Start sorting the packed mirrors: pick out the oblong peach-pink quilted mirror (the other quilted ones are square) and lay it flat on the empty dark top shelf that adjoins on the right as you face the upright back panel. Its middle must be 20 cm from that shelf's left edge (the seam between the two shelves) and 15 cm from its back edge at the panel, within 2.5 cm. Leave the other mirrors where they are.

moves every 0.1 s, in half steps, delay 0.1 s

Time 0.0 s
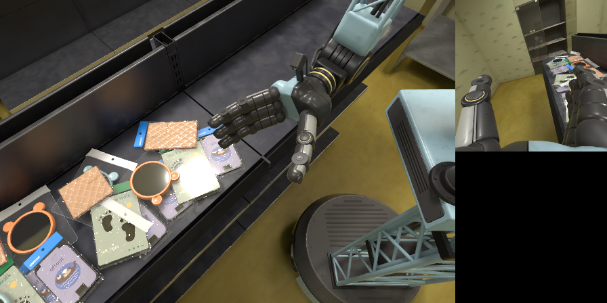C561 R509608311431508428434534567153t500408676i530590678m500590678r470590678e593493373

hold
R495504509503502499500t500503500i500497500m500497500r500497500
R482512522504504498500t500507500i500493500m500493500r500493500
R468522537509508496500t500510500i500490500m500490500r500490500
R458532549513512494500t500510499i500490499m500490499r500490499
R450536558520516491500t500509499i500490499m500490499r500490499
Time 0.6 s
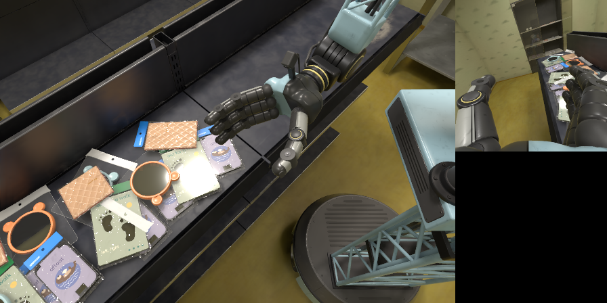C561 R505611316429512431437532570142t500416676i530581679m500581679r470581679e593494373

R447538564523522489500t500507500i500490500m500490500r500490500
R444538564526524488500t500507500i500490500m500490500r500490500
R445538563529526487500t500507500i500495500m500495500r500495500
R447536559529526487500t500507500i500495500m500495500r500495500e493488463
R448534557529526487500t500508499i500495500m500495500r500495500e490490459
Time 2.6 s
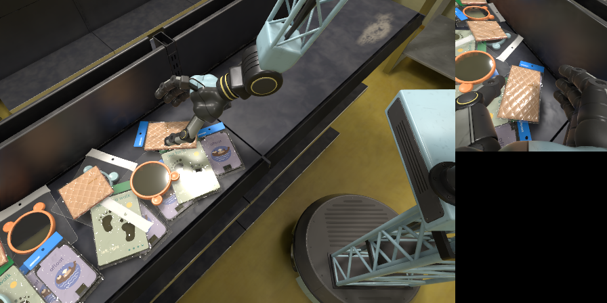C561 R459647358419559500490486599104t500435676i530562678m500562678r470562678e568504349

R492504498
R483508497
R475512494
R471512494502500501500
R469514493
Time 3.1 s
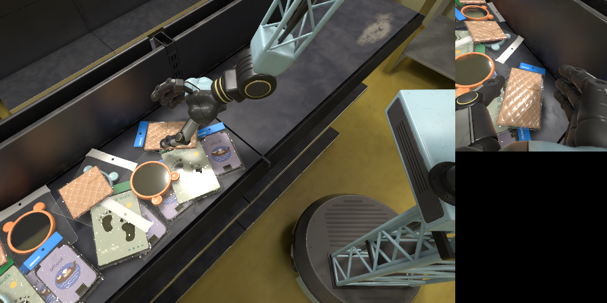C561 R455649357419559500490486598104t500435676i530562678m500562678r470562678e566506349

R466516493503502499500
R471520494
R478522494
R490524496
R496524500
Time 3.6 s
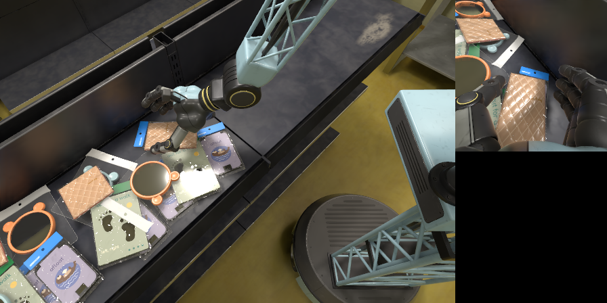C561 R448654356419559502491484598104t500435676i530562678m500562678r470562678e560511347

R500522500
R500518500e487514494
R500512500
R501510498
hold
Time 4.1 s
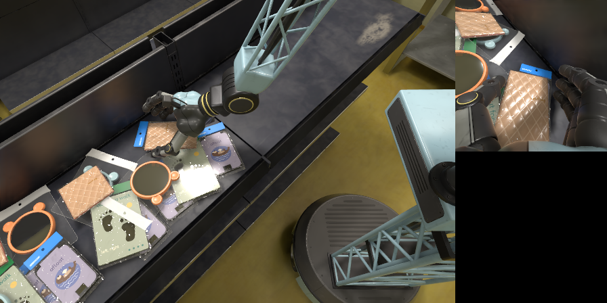C561 R448659355419559502491484598104t500435676i530562678m500562678r470562678e557515347

hold
hold
hold
hold
hold
hold
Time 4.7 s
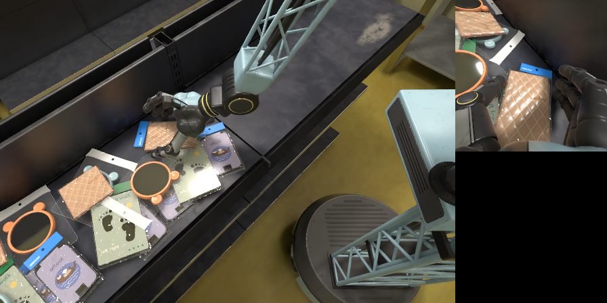C561 R448659355419559502491485598104t500436676i530562678m500562678r470562678e556515347

hold
hold
hold
hold
hold
hold
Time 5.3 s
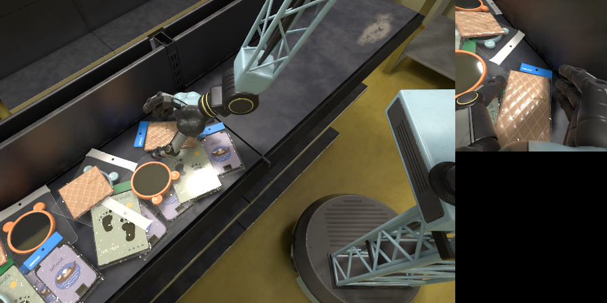C561 R448659355419559502491485598104t500436676i530562678m500562678r470562678e556515347

hold
Rt500502500i500498500m500498500r500498500
Rt500505500i500494500m500494500r500494500
Rt500509500i500491500m500491500r500491500
Rt500511500i500489500m500489500r500489500
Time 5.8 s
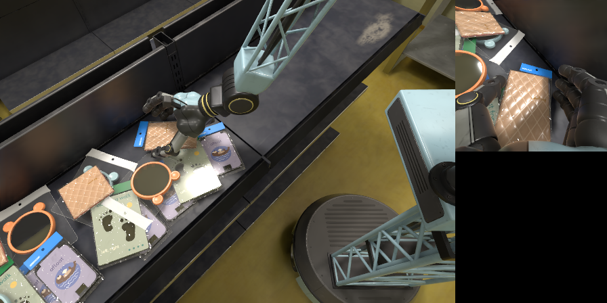C561 R448659355419559502491485598100t500437676i530560678m500560678r470560678e556515347

Ri500489500m500489500r500489500
Rt500495500i500489500m500489500r500501500
Ri500488500m500488500
Rt500504500i500498500m500498500r500495500
Rt500517499i500496499m500496499r500488500
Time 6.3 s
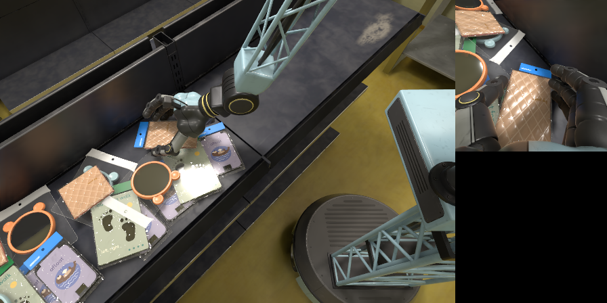C561 R448659355419559502491484598081t500440676i530544678m500544678r470556678e556516347

Rt500528497i500492498m500492498r500483499
Rt500527496i500489498m500489498r500482498
Rt500526496i500490499m500490499r500479498
Rt500525495i500492499m500492499r500474498
Rt500524496i500494500m500494500r500471499
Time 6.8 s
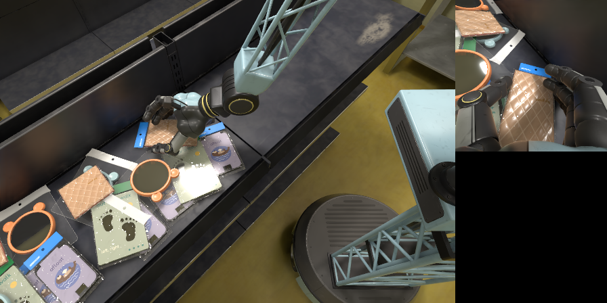C561 R448660355419559502491484598059t500451675i530533676m500533676r470560678e556516346

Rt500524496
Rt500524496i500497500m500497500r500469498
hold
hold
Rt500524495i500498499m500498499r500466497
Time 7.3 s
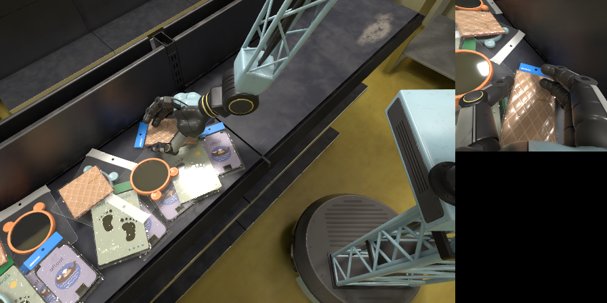C561 R448659355419559502491484598050t500454675i530527676m500527676r470562678e556516346

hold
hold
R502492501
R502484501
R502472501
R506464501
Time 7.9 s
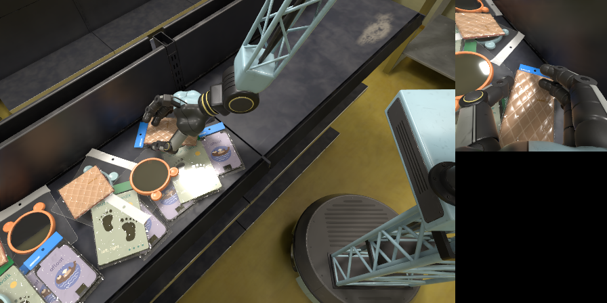C561 R448658356419559502491484598048t500454675i530525675m500525675r470562678e557515347

R510458506
R518458513t500492503i500514503m500514503r500498501
R519464514
R516476512t500486504
R509488505
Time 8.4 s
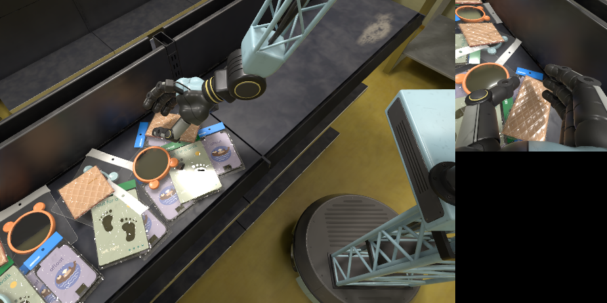C561 R451648358419559502491484598050t500463675i530536678m500536678r470537678e564507348

Ri500501500m500501500
hold
R499500502502502501500
R492504505504506500500
R486508508510512499500
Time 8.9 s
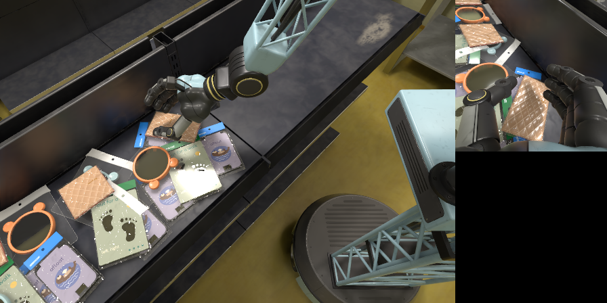C561 R452647359419559503492484598056t500459676i530538678m500538678r470538678e565506348

R480514509517518499500e471516426
R480516509522522499500e466522414
R484520507519520500500e469526417
R488520504513514501500e472526431
R493518503507508500500e481522458
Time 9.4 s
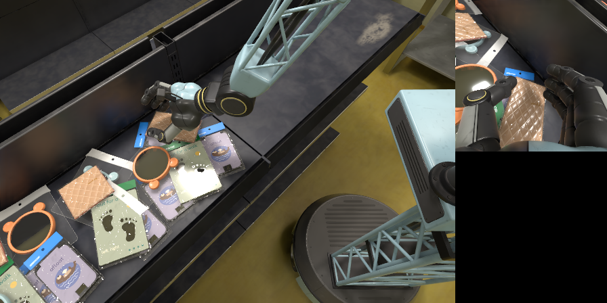C561 R447652361421558522505471596056t500459676i530538678m500538678r470538678e558511333

R497512501
R500506500
hold
R501500498
hold
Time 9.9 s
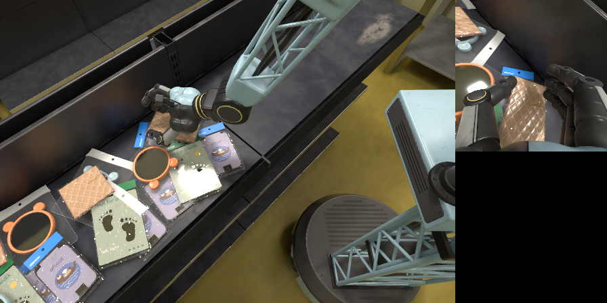C561 R446654362422557525507469595056t500459676i530538678m500538678r470538678e556514328

hold
hold
R500502496i500501500m500501500
R501504494t500496500i500504500m500504500r500504500
R501504491t500492500i500508500m500508500r500508500
R501502491t500489500i500510500m500510500r500510500
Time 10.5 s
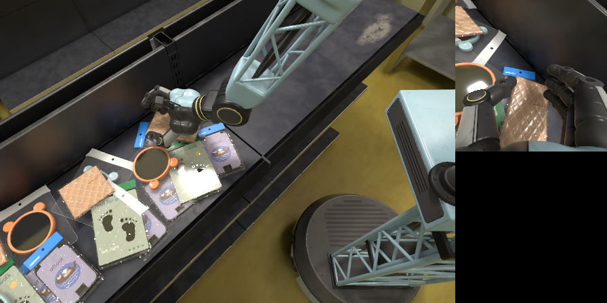C561 R446655361422557525507469595059t500458676i530540678m500540678r470540678e556514328

R502502489t500488500i500511500m500511500r500511500
R504502490t500488500i500511500m500511500r500512500
R504500490t500488500i500512500m500512500r500512500
R502498492t500488500i500511500m500511500r500511500
R502498489t500489499
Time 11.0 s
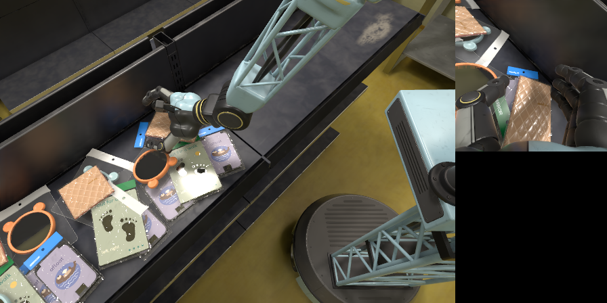C561 R447655358422557525507469595092t500442676i530557678m500557678r470557678e555514326

R502498489t500490499
R502498489t500492499
R502496492
R502496492
R504496490t500498500
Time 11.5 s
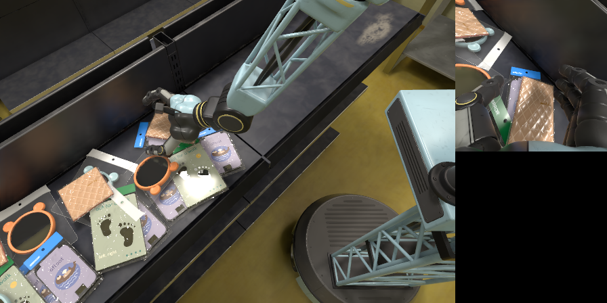C561 R447654356422557525507469595107t500432675i530562678m500562678r470562678e556514324

R502498489t500499500
R501498491t500500499
R501498494t500501500
hold
Rt500501500
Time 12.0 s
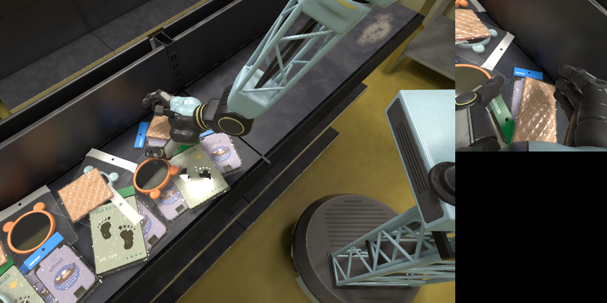C561 R447654354422557525507469595106t500433675i530562678m500562678r470562678e556513323

hold
hold
Rt500500501
Rt500500501
hold
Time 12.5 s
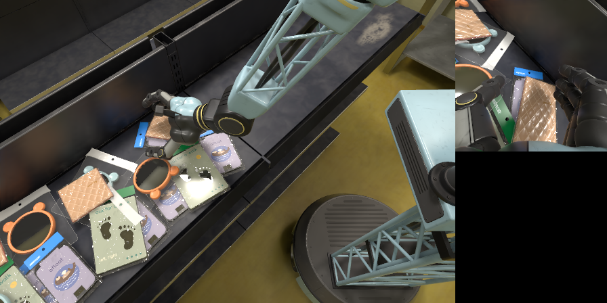C561 R447654354422557525507469595105t500434676i530562678m500562678r470562678e556513323

Rt500501500
hold
hold
hold
hold
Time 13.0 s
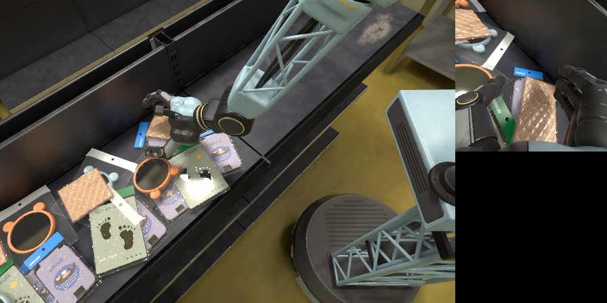C561 R447654354422557525507469595103t500436676i530562678m500562678r470562678e556513323

hold
hold
hold
hold
hold
hold
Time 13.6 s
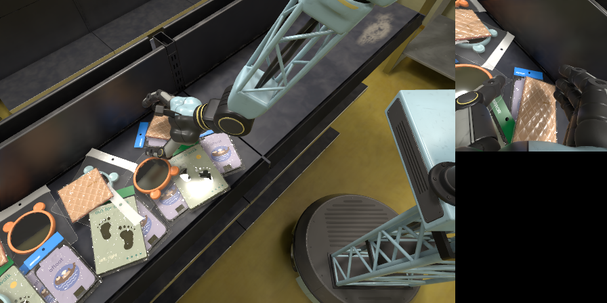C561 R447654354422557525507469595103t500436676i530562678m500562678r470562678e556513323

hold
hold
hold
hold
hold
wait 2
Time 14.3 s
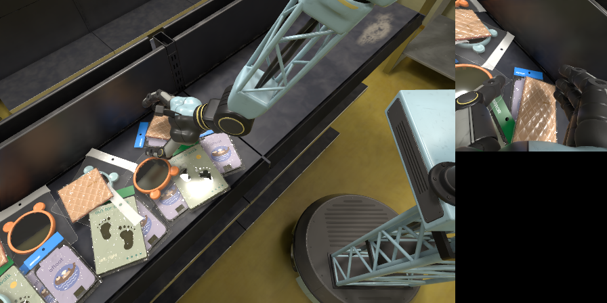C561 R447654354422557525507469595103t500436676i530562678m500562678r470562678e556513323

hold
Rt500499500
hold
hold
hold
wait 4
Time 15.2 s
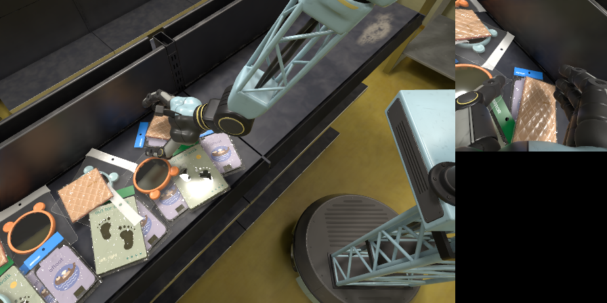C561 R447654354422557525507469595104t500436676i530562678m500562678r470562678e556513323

hold
hold
hold
Rt500499499
hold
hold
hold
Rt500499500
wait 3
Rt500499501
hold
hold
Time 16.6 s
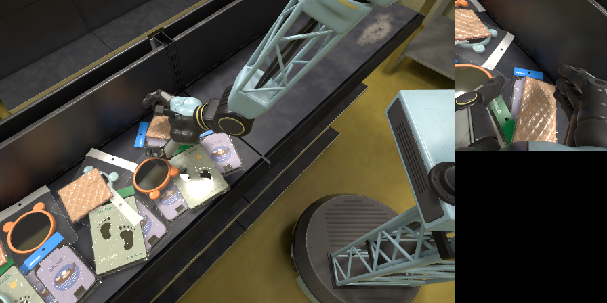C561 R447654354422557525507469595104t500435676i530562678m500562678r470562678e556513323

hold
hold
hold
Rt500501500
hold
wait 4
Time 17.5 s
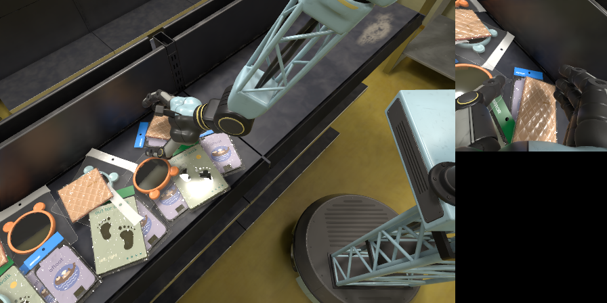C561 R447654354422557525507469595104t500435676i530562678m500562678r470562678e556513323

Rt500500499
hold
hold
Rt500499500
hold
hold
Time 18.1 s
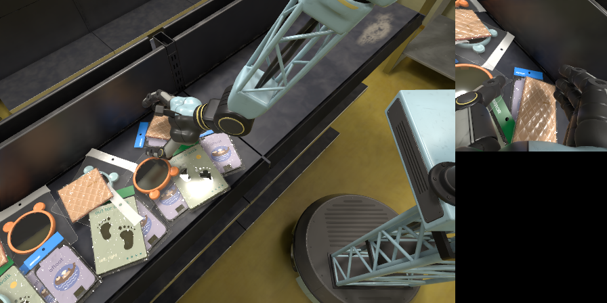C561 R447654354422557525507469595103t500436675i530562678m500562678r470562678e556513323

hold
hold
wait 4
Rt500499501
hold
hold
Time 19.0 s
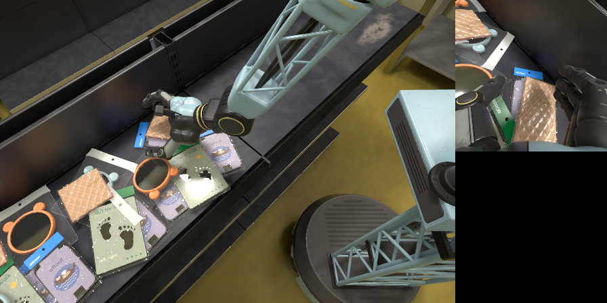C561 R447654354422557525507469595104t500435676i530562678m500562678r470562678e556513323

hold
hold
hold
Rt500500499
hold
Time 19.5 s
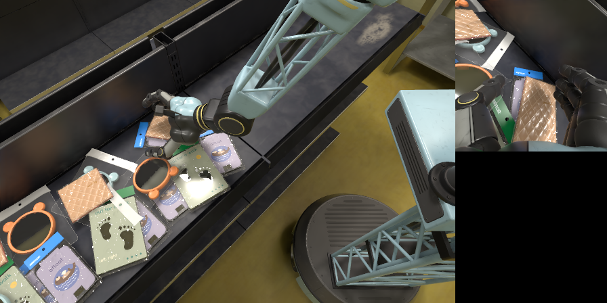C561 R447654354422557525507469595104t500435677i530562678m500562678r470562678e556513323

hold
hold
hold
hold
hold
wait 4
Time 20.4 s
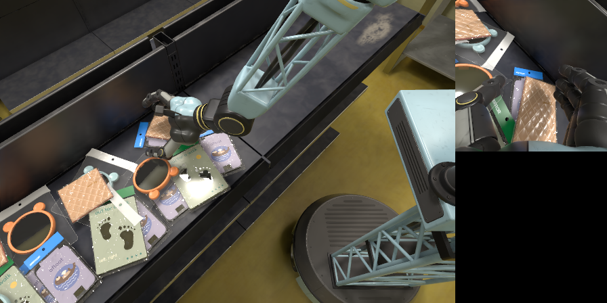C561 R447654354422557525507469595104t500435676i530562678m500562678r470562678e556513323

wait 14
Rt500500501
hold
hold
hold
hold
Rt500499499
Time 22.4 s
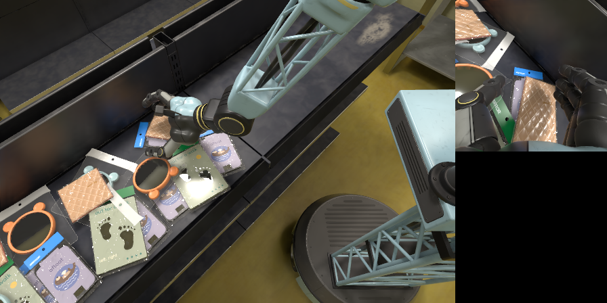C561 R447654354422557525507469595104t500436677i530562678m500562678r470562678e556513323

hold
hold
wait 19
Rt500500501
hold
hold
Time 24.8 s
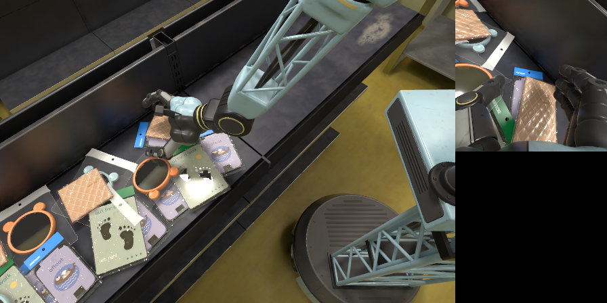C561 R447654354422557525507469595104t500435676i530562678m500562678r470562678e556513323

hold
hold
Rt500500499
hold
hold
hold
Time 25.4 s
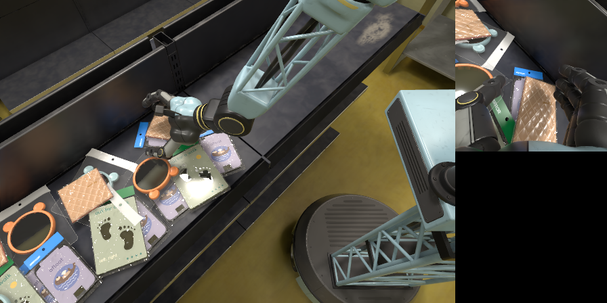C561 R447654354422557525507469595103t500436676i530562678m500562678r470562678e556513323

Rt500499500
hold
hold
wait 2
Rt500499500
hold
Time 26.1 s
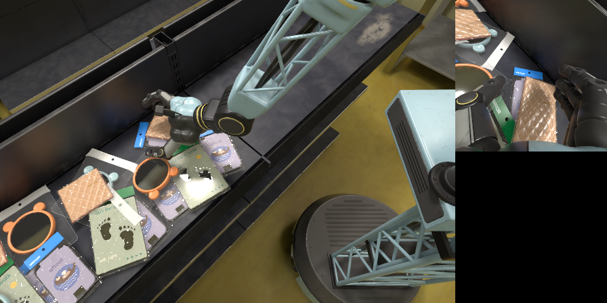C561 R447654354422557525507469595104t500435676i530562678m500562678r470562678e556513323

R502496501499500502500t500497500i500502500m500502500r500502500
R501490503497500501500
R503484507494500501500t500497500
R506484513492500502500
R511488521487498502500t500499500
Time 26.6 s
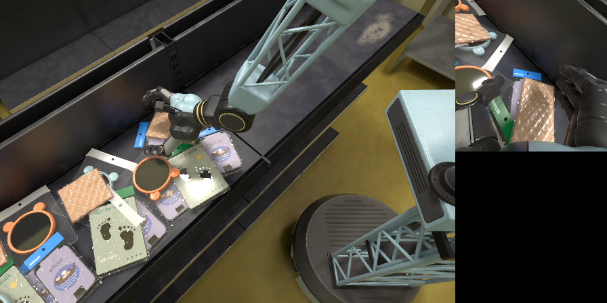C561 R448652355421557523508472596108t500433676i530564678m500564678r470564678e558512325

R514496530485498502500t500501500
R516504531485498502500t500501500
R515518526487498502500
R510524518492498502500
R505528510e487518525
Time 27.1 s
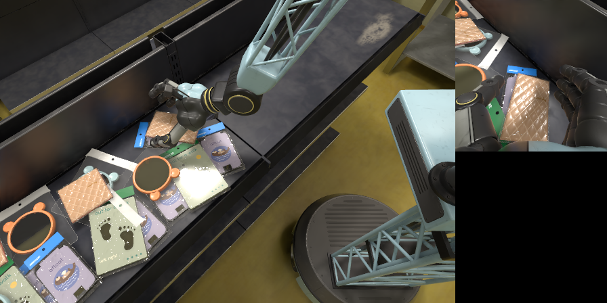C561 R451653361420558516507482598108t500433676i530564678m500564678r470564678e560510339

R502526504e485518509
R500522500e486516503
R502518501e489512503
R502512501e492510502
R502510501e494506501
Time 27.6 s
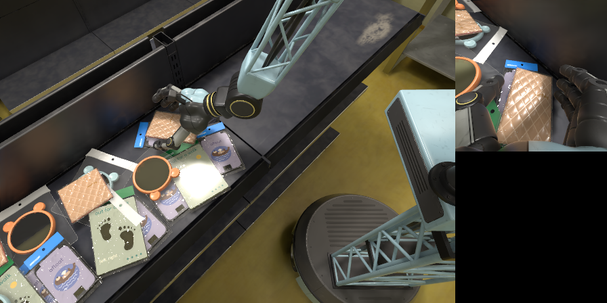C561 R451659362420558516507483598108t500433676i530564678m500564678r470564678e557514343

Re497504501
hold
hold
hold
hold
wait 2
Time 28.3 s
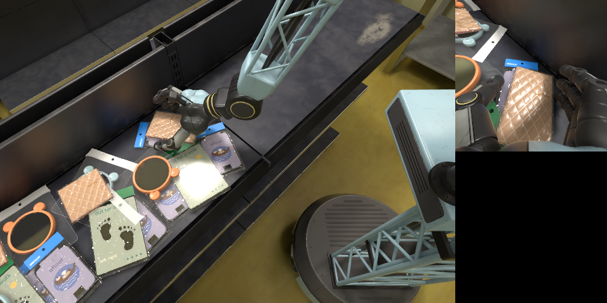C561 R451660362420558515507484598108t500433676i530564678m500564678r470564678e556515343

R500500500500500500500
hold
Rt500501500
hold
hold
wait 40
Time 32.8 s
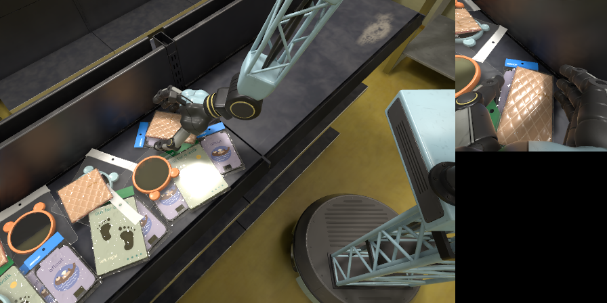C561 R451660362420558515507484598107t500433676i530564678m500564678r470564678e556515343

hold
hold
hold
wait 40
R501500498t500504500i500497500m500497500r500497500
R500500496t500507500i500493500m500493500r500494500
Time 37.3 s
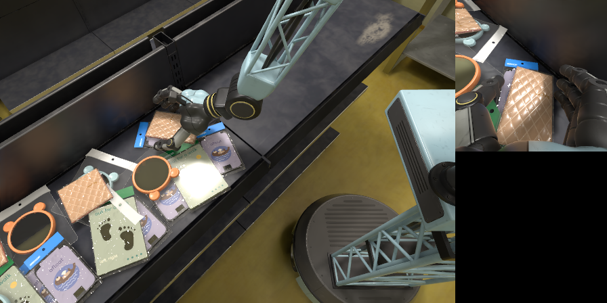C561 R451660362420558515507484598107t500434676i530564678m500564678r470564678e556515343

R500500496t500510500i500490500m500490500r500491500
R500498496t500511500i500489500m500489500r500489500
R500498496i500489500m500489500r500488500
R499500494t500506500i500489500m500489500r500501500
Rt500494500i500489500m500489500
